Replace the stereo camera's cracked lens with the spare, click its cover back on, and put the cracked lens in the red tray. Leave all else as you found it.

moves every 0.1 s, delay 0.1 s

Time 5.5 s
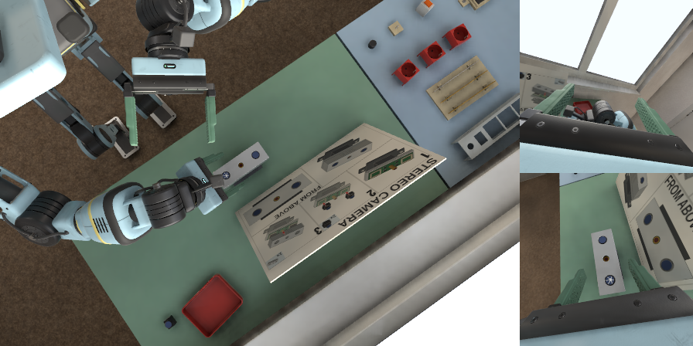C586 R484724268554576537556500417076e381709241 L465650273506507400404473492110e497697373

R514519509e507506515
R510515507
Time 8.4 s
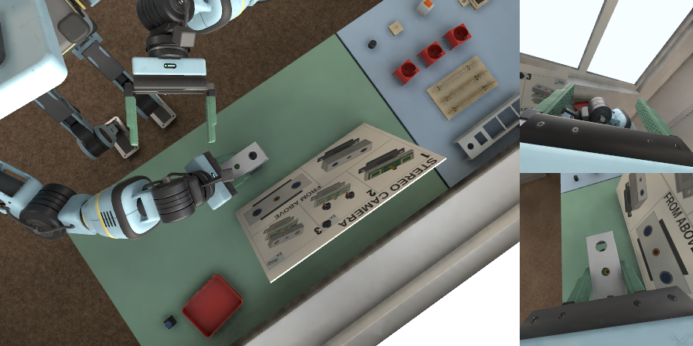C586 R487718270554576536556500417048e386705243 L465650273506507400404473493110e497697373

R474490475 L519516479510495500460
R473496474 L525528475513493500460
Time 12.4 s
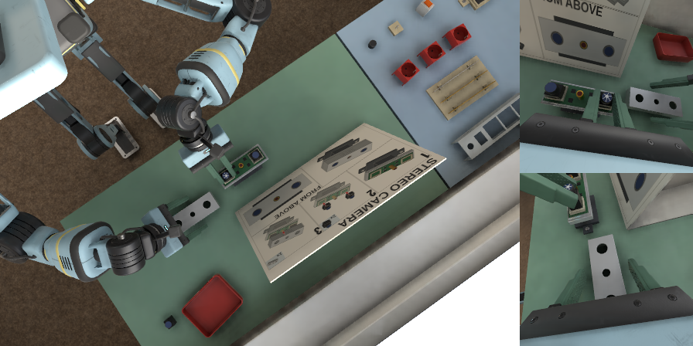C586 R458741242555576536555500417076e355725228 L480728264540572443418500443023e492712360

R493481480500516500500 L514480514
R492487474500518500500 L525486525
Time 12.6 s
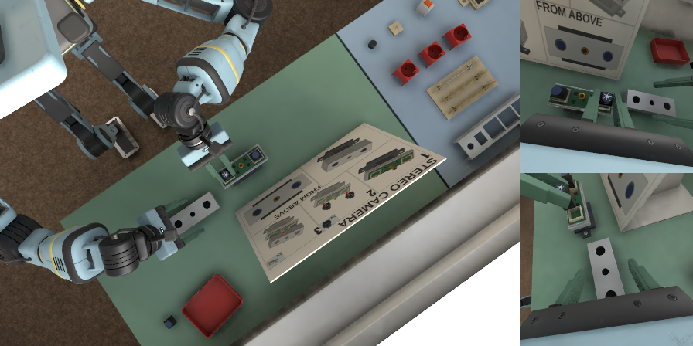C586 R457736239558576531548500412076e354724227 L480724265540572443418500443023e493710360

R491491471500518500500 L531493532
R490493470500518499464 L534499535
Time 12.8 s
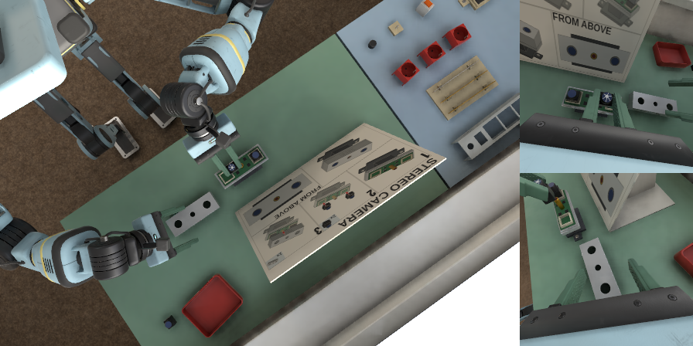C586 R455733233561576523535500406076e351724225 L486720270540572443418500443023e495707367

R489495469500518499500 L536502536
R490497470500518500500 L535504536
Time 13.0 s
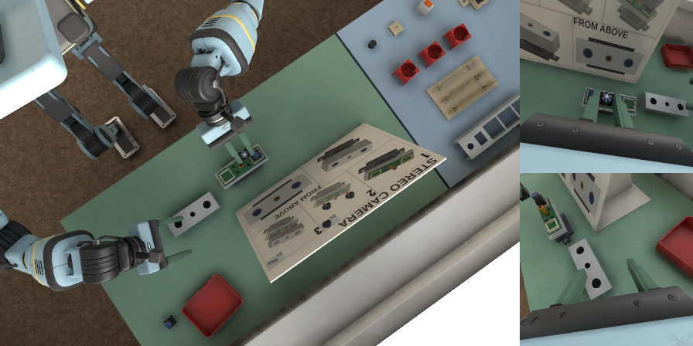C586 R453731227564575514522500402066e348724223 L493720278540572443418500443023e495703379

R490498469500518500500 L533505534
R489499469500518500500e491503499 L529504529
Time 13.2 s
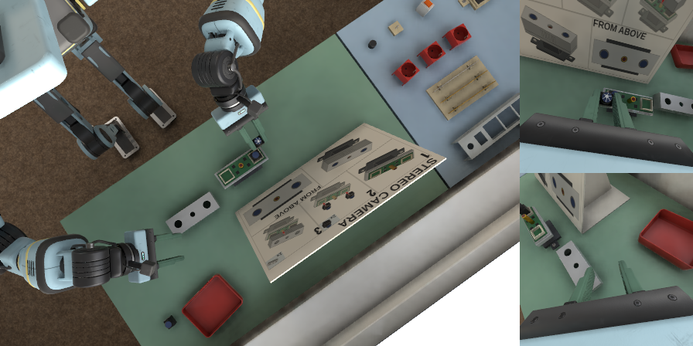C586 R451731220566575505508500400040e345724222 L501721286540572443418500443023e494699391

R488500469500518500500 L521502521
R489501469499518500500 L512501513
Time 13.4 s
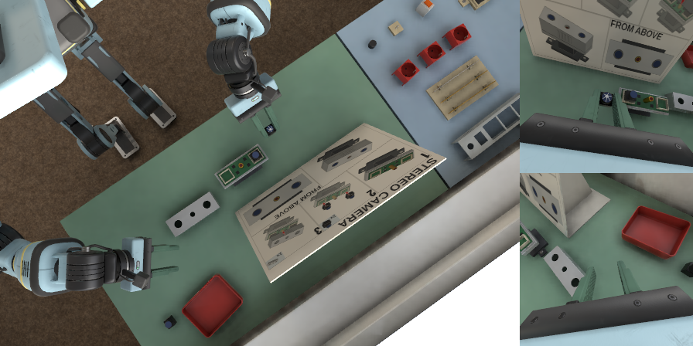C586 R448730213566575496494500400040e343724222 L508722292540572443418500443023e492693400

R490501469499518500500 L505500506
R490501469500518500500 L502500501
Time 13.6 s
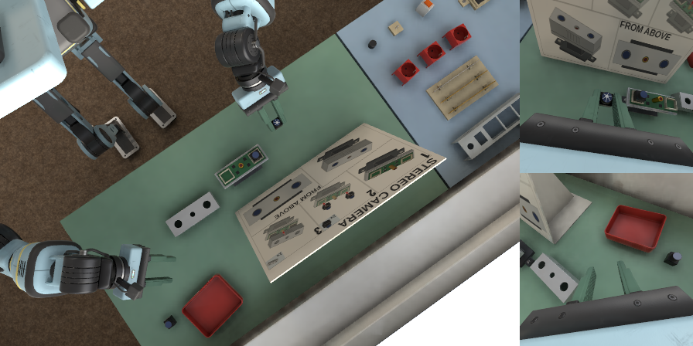C586 R445730206565575486480500402040e341725222 L511722295539572443418500443023e491691403

R489502469500518500500
R489502470500518500500
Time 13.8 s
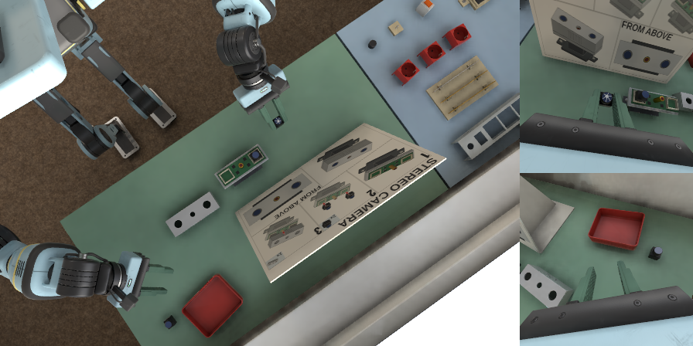C586 R443731199562575478466500406040e340725221 L511722296540572443418500443023e491690404

R489503469500519500500
R490505469499518500500
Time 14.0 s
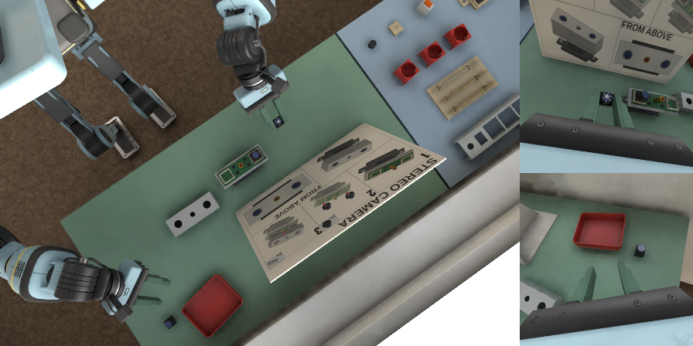C586 R440731192559575469454500411040e340725221 L511722296540572443418500443023e491690404

R493506472499516500500
R495507475500515500500
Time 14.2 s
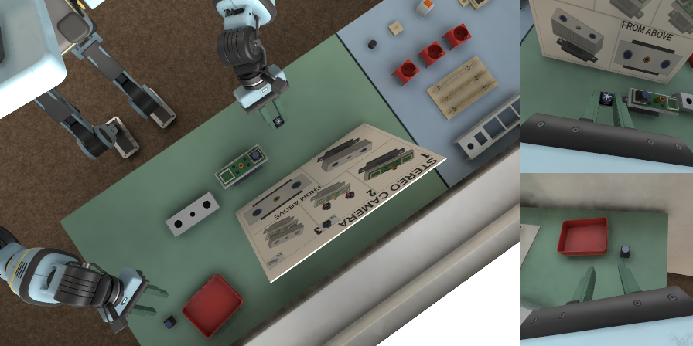C586 R438732186554575461442500419040e340724221 L511722296540572443418500443023e491690404

R498506483500511500500e501495497
R500505490500507500500e499493495
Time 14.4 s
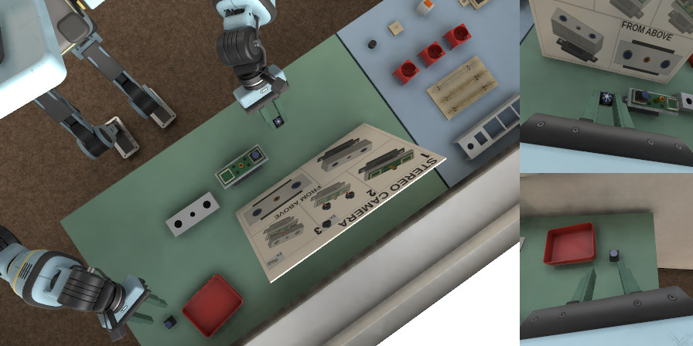C586 R436734180549575455433500426040e341724221 L511722296540572443418500443023e491690403

hold
hold
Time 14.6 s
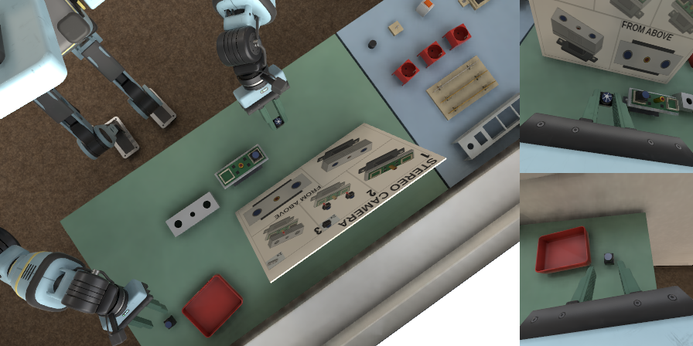C586 R436735177547575453429500430040e341723220 L511722296540572443418500443023e491691403

hold
hold
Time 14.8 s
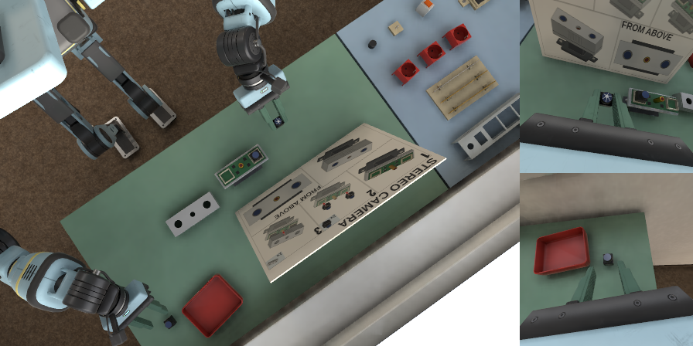C586 R436735177546575452429500430040e341722220 L511722296540572443418500443023e491691403

hold
L501501501
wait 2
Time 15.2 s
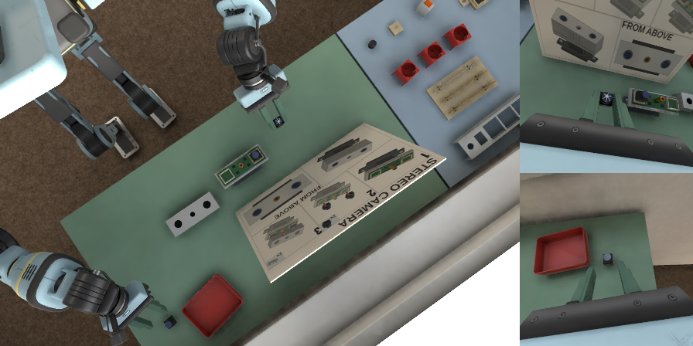C586 R436735177546575453429500430040e341722220 L512722296540572443418500443023e491690404

hold
R502503498499503500500
R505506495499506499500e505496499
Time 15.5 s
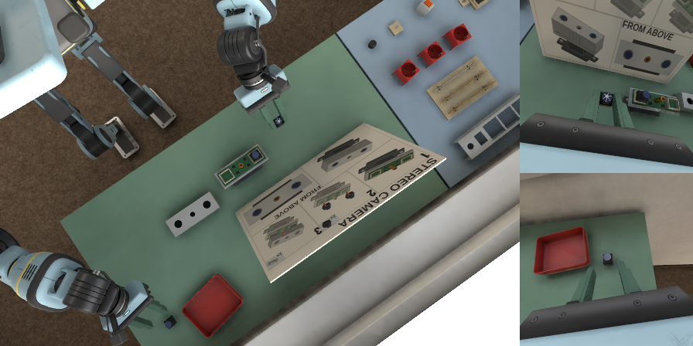C586 R436735177546575453429500430040e341722220 L512722296540572443418500443023e491690404

R508511492500508499500e507492497
R508514488500509500500e510491498
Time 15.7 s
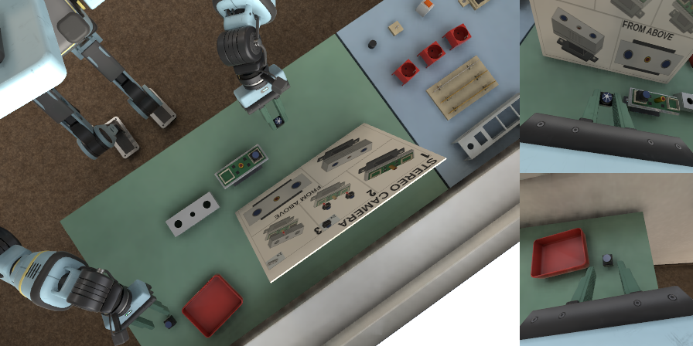C586 R437736176545574450425500433040e342722220 L512722296540572443418500443023e491690404

R509515489500506500500e508491497
R508514490e505490496
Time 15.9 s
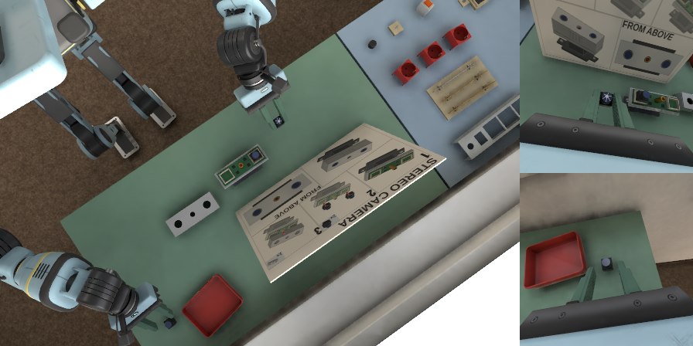C586 R439740174541574447421500439040e344720219 L512722296540572443418500443023e491690404

R505510492e502492496
R503506495e501494497
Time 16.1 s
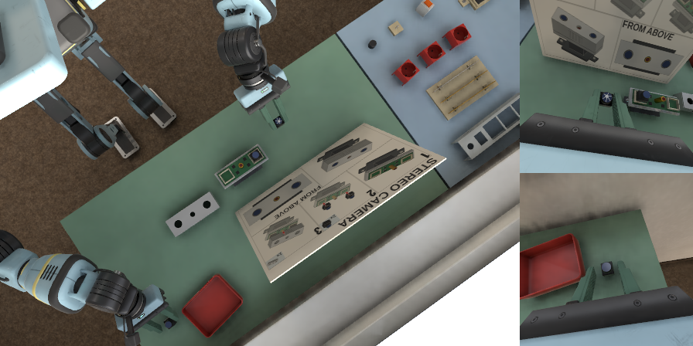C586 R441743171540574446420500440040e345718218 L512722296540572443418500443023e491690404

hold
hold
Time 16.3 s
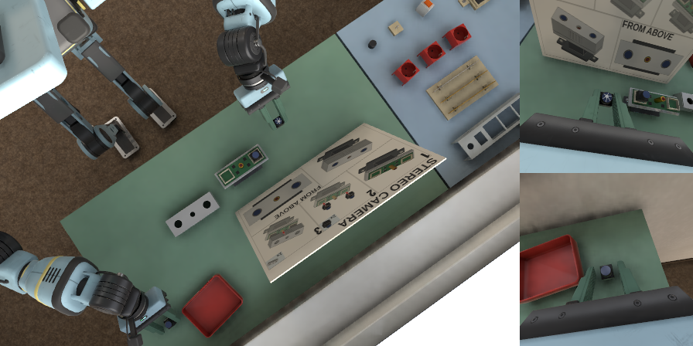C586 R442744170540574446420500440040e346716218 L511722296540572443418500443023e491690404

hold
R500501500500500500460
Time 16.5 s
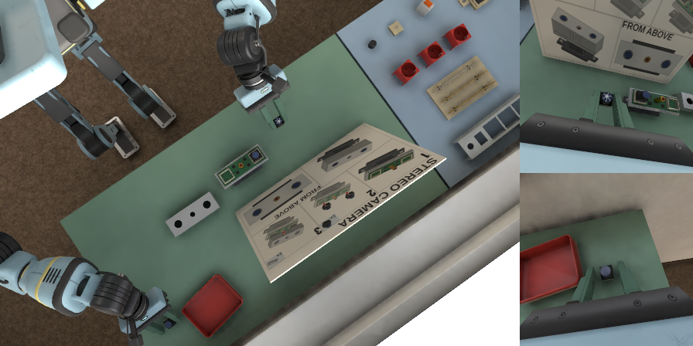C586 R442744170540574446420500440040e346716218 L512722296540572443418500443023e491690404

hold
hold
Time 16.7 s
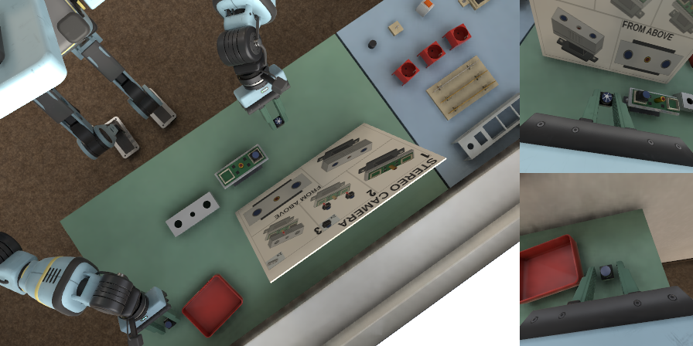C586 R442744170540574446420500440030e346716218 L512722296540572443418500443023e491690404

hold
R500499501
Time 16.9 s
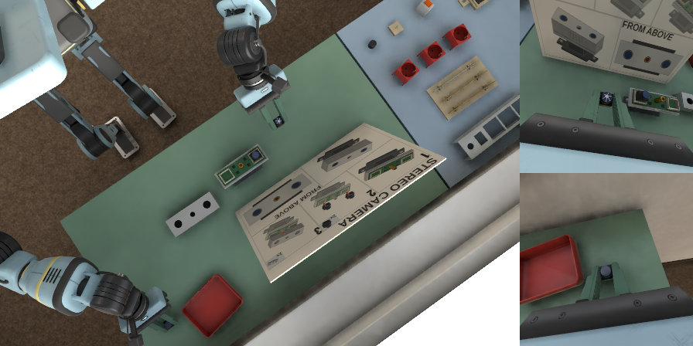C586 R442745170540574446420500440020e346716218 L512722296540572443418500443023e491690404

R500493501500499500500
R500486503500497500500
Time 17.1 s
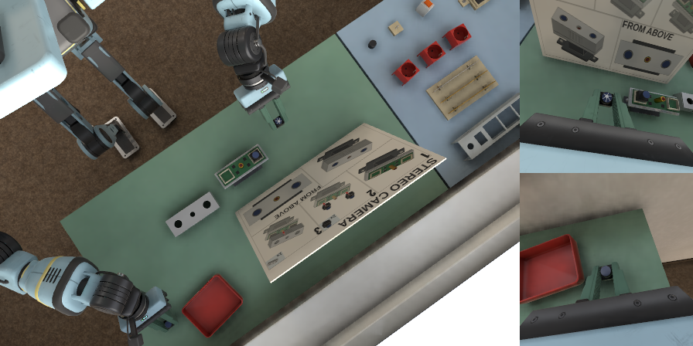C586 R442744170540574446420500440020e346716218 L512722296540572443418500443023e491690404

R503480512500491500500
R506476523500486500500
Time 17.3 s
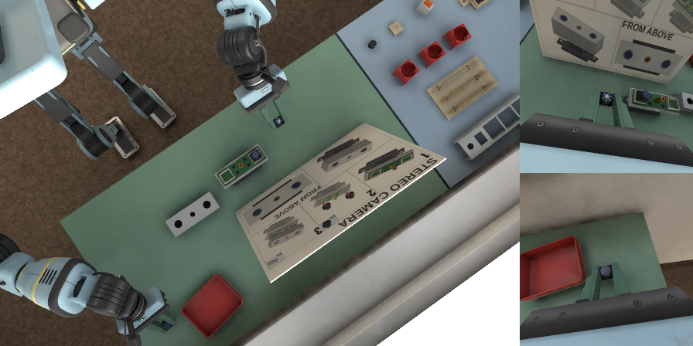C586 R442741171542574448422500437020e345715217 L512722296540572443418500443023e491690404

R508477532500483500500
R510481538500482500500
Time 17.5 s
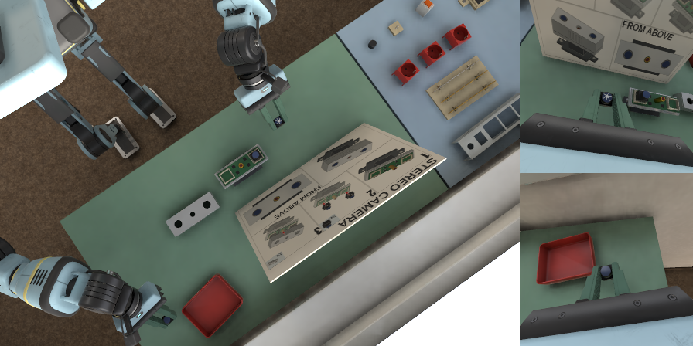C586 R444735177548574453430500428020e344714216 L512722296540572443418500443023e491690404

R512485542500482500500
R512487542501482500500
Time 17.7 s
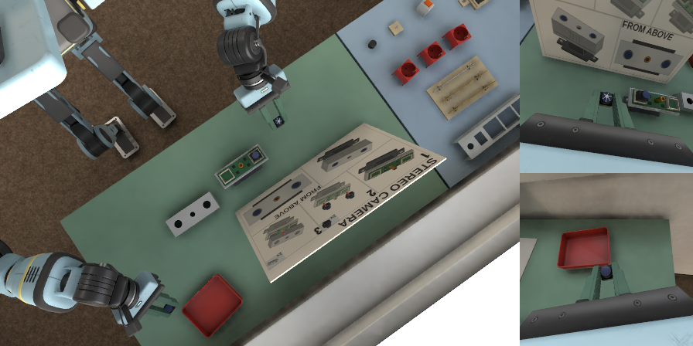C586 R446731186554574460441499419020e343713215 L512722296540572443418500443023e491690404

R512489543501482500500
R513490543500482500500
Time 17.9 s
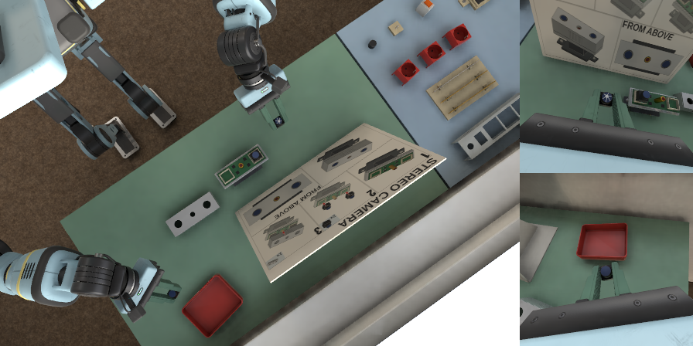C586 R449728196559574468452500412020e343713215 L512722296540572443418500443023e491690404

R514491543500481500500
R515491543500481500500
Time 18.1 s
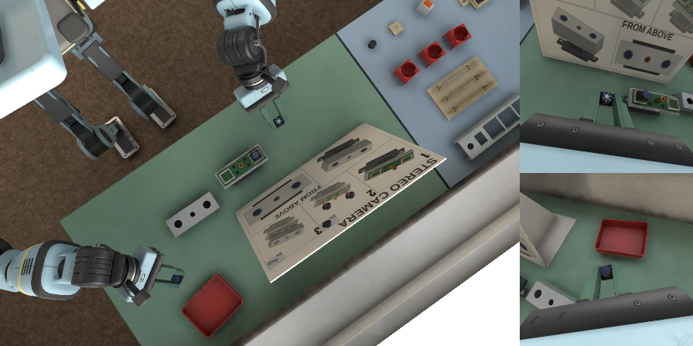C586 R452726205563574476465500406020e345713216 L512722296540572443418500443023e491690404

R515492542500482500500
R515492542501482500500
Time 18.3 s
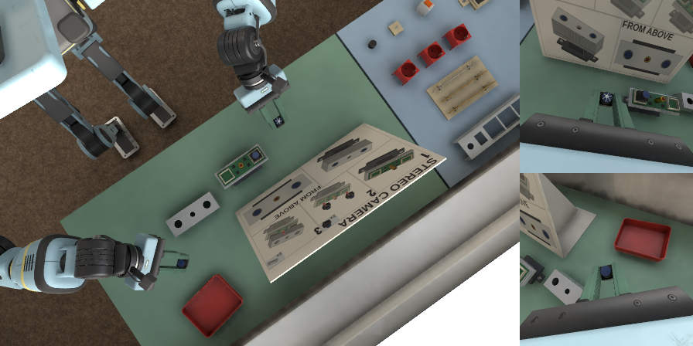C586 R456724215566574485479499402020e347712216 L512722296540572443418500443023e491690404

R516492542501482500500
R517493542500482500500
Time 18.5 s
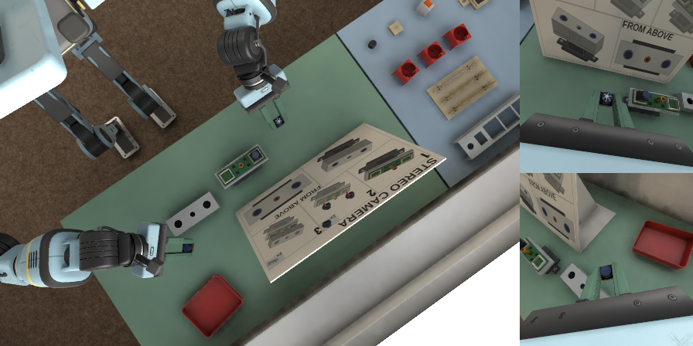C586 R459723224567574495493500400020e350711217 L512722296540572443418500443023e491690404

R517494542500482500500
R517495541500482500500
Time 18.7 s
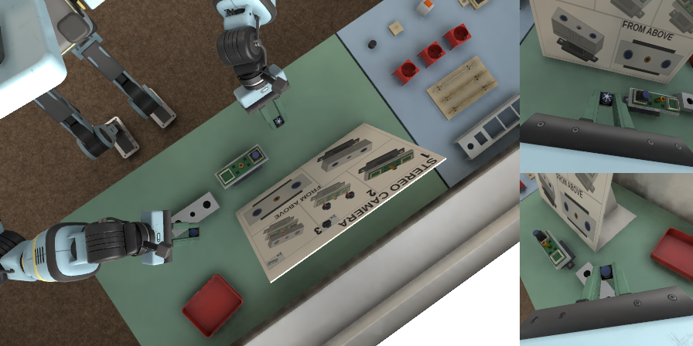C586 R463721233567574504507500400020e355710219 L512722296540572443418500443023e491690404

R518495540500482500500
R519495540500482500500
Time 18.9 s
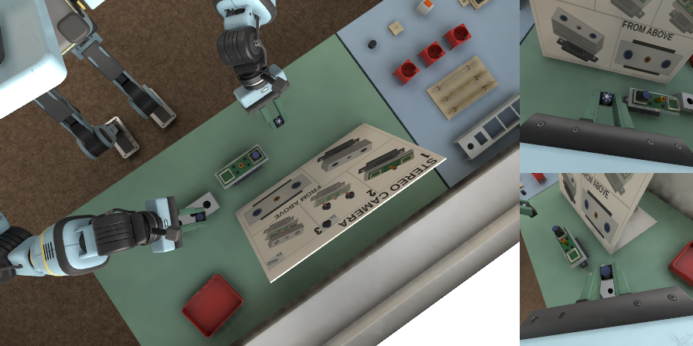C586 R467720242566574513520500402020e360709221 L512722296540572443418500443023e491690404

R520497540500482500500
R521499538500482500500
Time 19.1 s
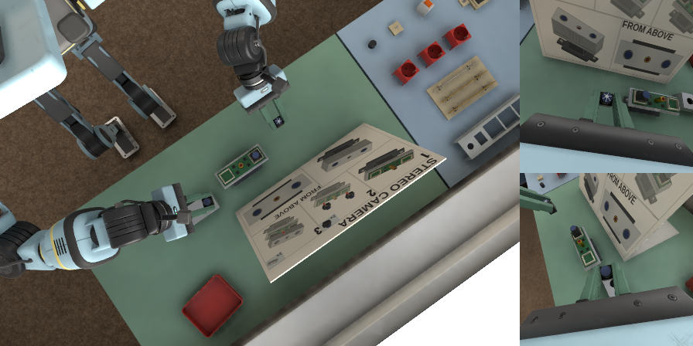C586 R472719251563574522534500406020e365708224 L512722296540572443418500443023e491690404

R520503533500484500500
R517506527500487500500
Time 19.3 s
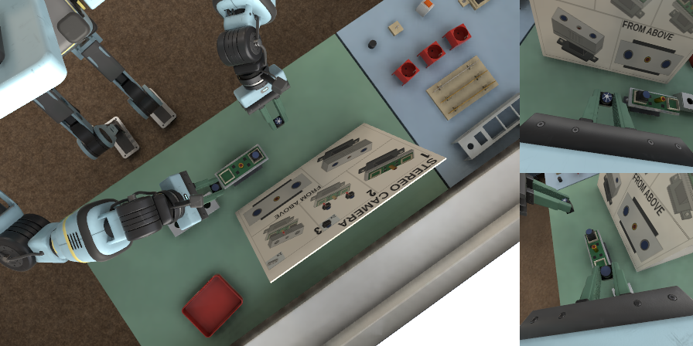C586 R477719260559575531546500411020e371706228 L512722296540572443418500443023e491690404

R510512516500491499500
R504517506500496499500
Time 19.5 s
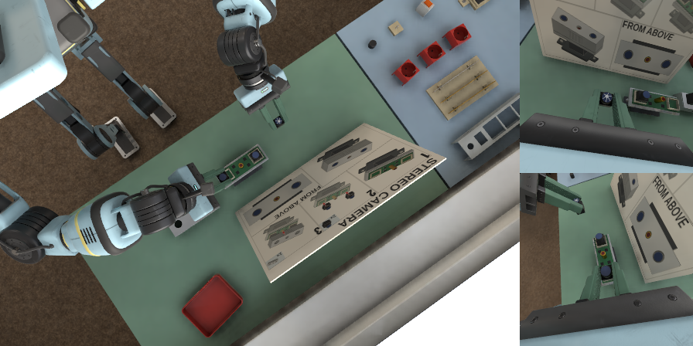C586 R480721265556574536554500416020e376705232 L512722296540572443418500443023e491690404

R500518501501499500500
R499514501
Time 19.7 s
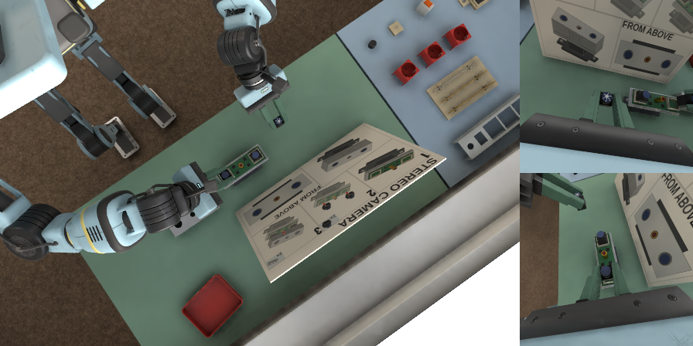C586 R481725266556574537556499417020e377706233 L512722296540572443418500443023e491690404

R499508500 L500500500
hold
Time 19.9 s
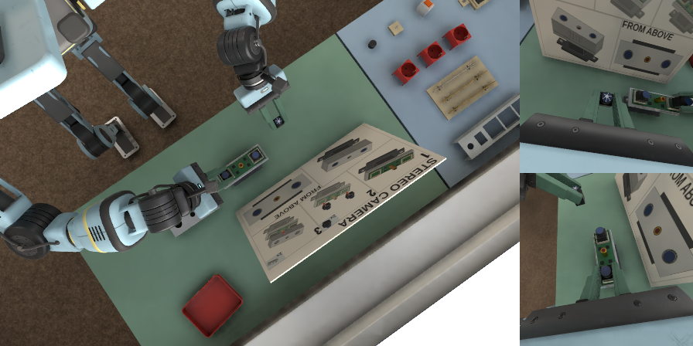C586 R480728266556574538556500417020e376708234 L512722296540572443418500443023e491690404

R500500500
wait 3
R500502500
R500505500
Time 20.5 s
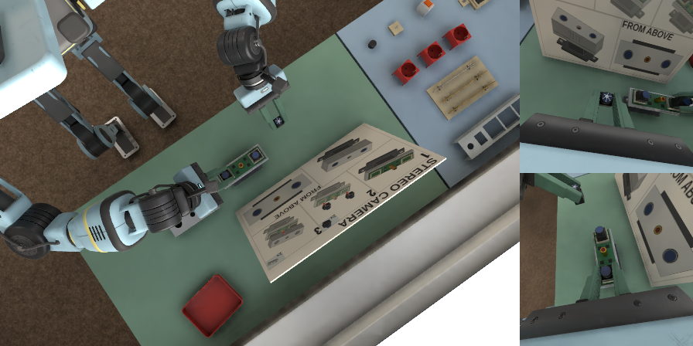C586 R480728266556574538556500417020e376708234 L512722296540572443418500443023e491690404

R500506499
R500506499
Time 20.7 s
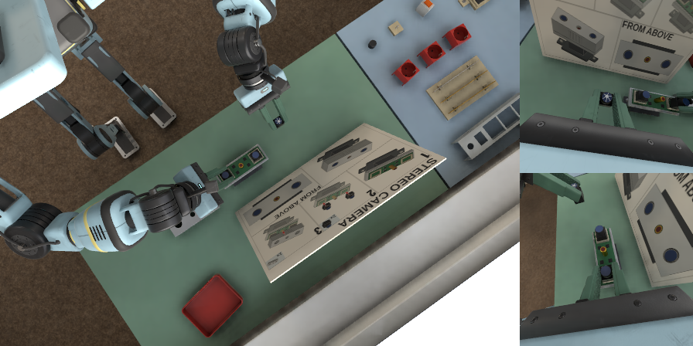C586 R480729266556574538556500417020e376709234 L512722296540572443418500443023e491690404

R500505500
R500504500
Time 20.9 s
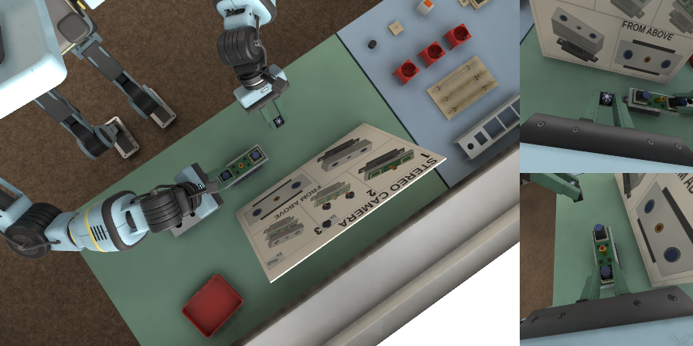C586 R480730266556574538556500417020e376710234 L512722296540572443418500443023e491690404

hold
R499503500499500500500
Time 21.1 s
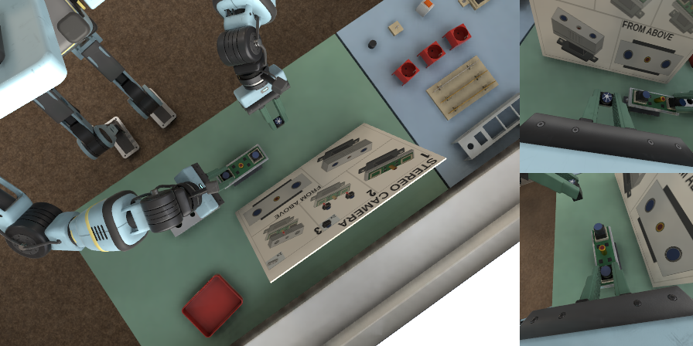C586 R481731266556574538556500417020e376710234 L511722296540572443418500443023e491690404

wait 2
R499502500
R499501500499500500519
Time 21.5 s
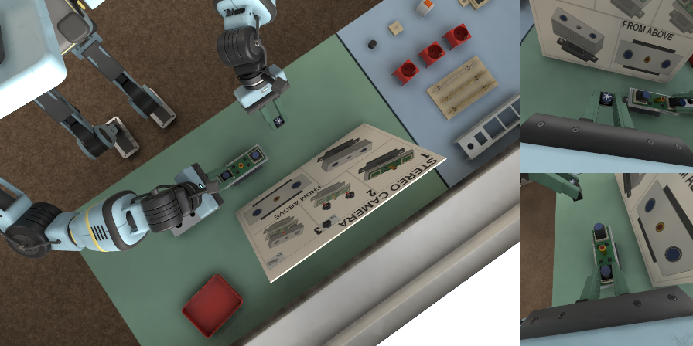C586 R481731266556574538556500417020e376710234 L512722296540572443418500443023e491690404

hold
hold
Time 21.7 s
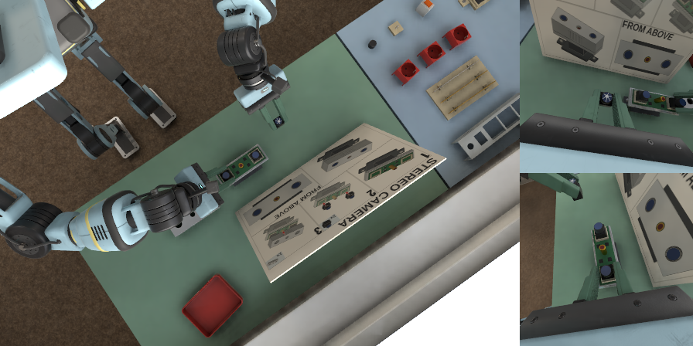C586 R480731266556574538556500417033e376710234 L512722296540572443418500443023e491690404

hold
R501499500
R501493500
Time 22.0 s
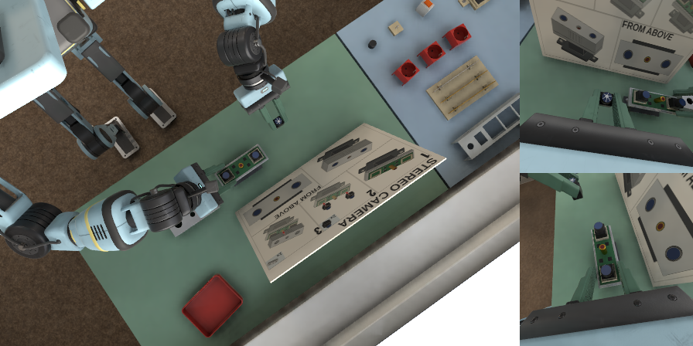C586 R480731266556574537556500417039e375710234 L511722296540572443418500443023e491690404

R499487499
R496485497
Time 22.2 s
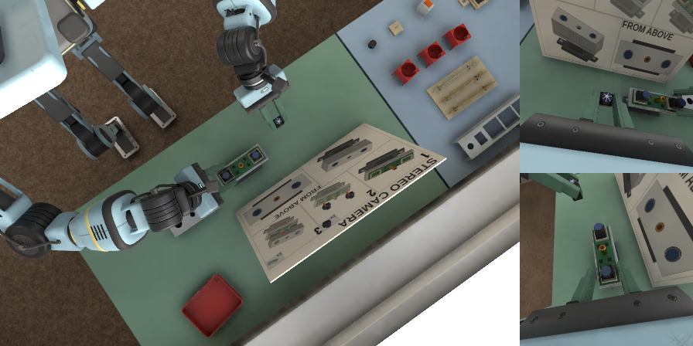C586 R480730266556574537556500417039e376709234 L512722296540572443418500443023e491690404

R492487492
R482492482500500501500
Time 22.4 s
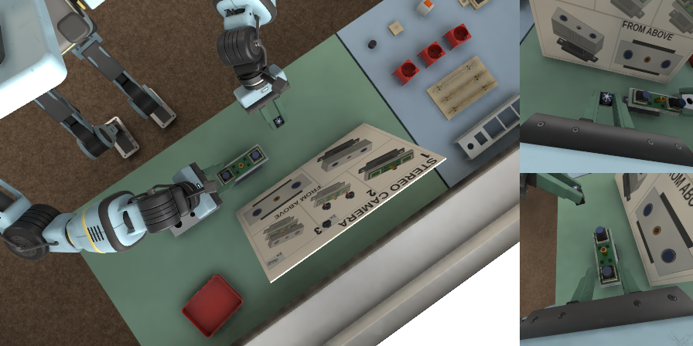C586 R480727265556574537556499417039e376708233 L512722296540572443418500443023e491690404

R472498473500500501536
R467503468
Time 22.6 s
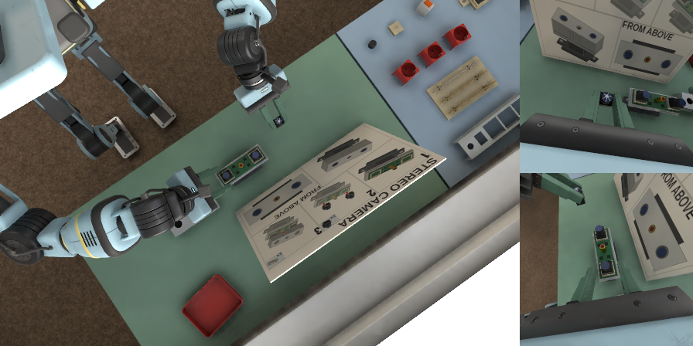C586 R476724262555575537556500417039e373707230 L512722296540572443418500443023e491690404

R466505468
R466507467500500501500
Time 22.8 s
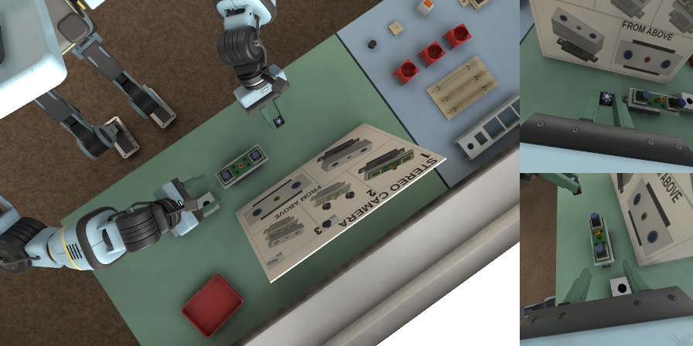C586 R469725255555575537556500417064e366709225 L511722296540572443418500443023e491690404

R466509468
R470511471499500501500
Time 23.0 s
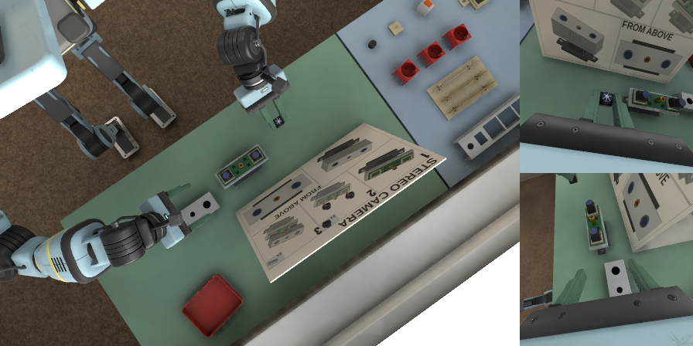C586 R461726247555575537556500417075e358711221 L512722296540572443418500443023e491690404

R474511475
R484510484
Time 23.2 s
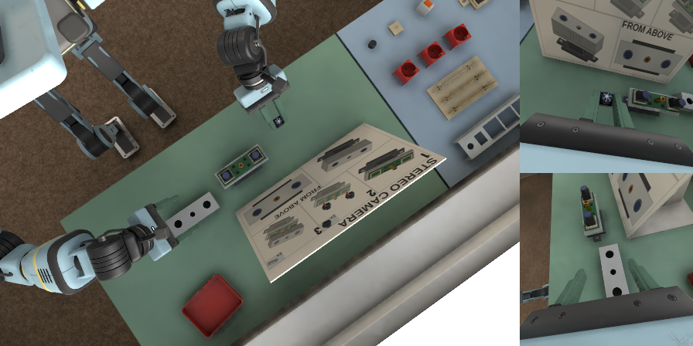C586 R454729241555575536556499417075e350712218 L511722296540572443418500443023e491690404

R493509492
R498505497
